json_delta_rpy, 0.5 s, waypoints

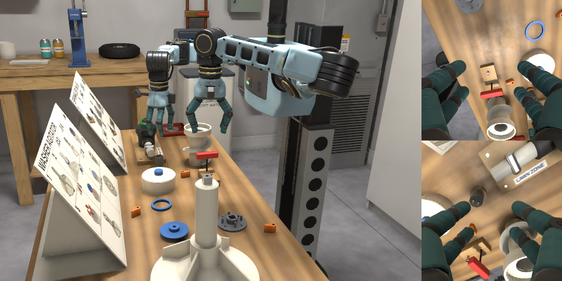R 464 41 138, 0 0 -100, -54 -84 0, 47, tips 19 -32 131, 19 31 131, -19 31 131, -19 -31 131. L 370 300 229, 0 -1 -100, 97 -25 0, 59, tips 19 38 131, 19 -38 131, -19 -38 131, -19 38 131. Base. Camera 636 1230 568, -26 -89 -37, -96 27 2

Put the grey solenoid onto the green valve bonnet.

{"right": {"position": {"x": -7.0, "y": 22.1, "z": -34.4}, "rotation": {"roll": 0.1, "pitch": -0.4, "yaw": 36.2}, "grip": 0.39, "thumb": {"thumb_x": 0.0, "thumb_y": 1.9, "thumb_z": -0.1}, "index": {"index_x": 0.0, "index_y": -0.8, "index_z": 0.4}, "middle": {"middle_x": 0.0, "middle_y": -0.8, "middle_z": 0.3}, "ring": {"ring_x": 0.0, "ring_y": 1.4, "ring_z": 0.4}}, "left": {"position": {"x": 0.1, "y": 0.0, "z": -0.1}, "thumb": {"thumb_x": 0.0, "thumb_y": -0.1, "thumb_z": 0.0}, "index": {"index_x": 0.0, "index_y": 0.3, "index_z": 0.0}, "middle": {"middle_x": 0.0, "middle_y": 0.3, "middle_z": 0.0}, "ring": {"ring_x": 0.0, "ring_y": -0.3, "ring_z": 0.0}}, "base": {"forward": 0.0, "left": 0.1, "turn_left": 0.0}}
